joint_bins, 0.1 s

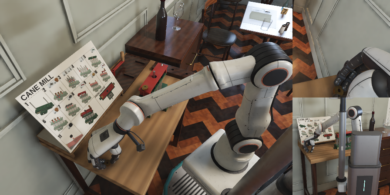R joints -52 4 119 21 27 -48, 352 474 20, 0 1 -100, 35 94 1, 16, tips 22 47 175, 33 86 177, 8 84 177, -14 57 88, -30 57 79. Torso joints 379. Camera -29 578 792, 53 -43 -73, -63 -78 0

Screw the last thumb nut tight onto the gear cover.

128 128 128 128 128 128 3 128 128 128 129 127 128 128 128 128 128 129 127 127 129 127 128
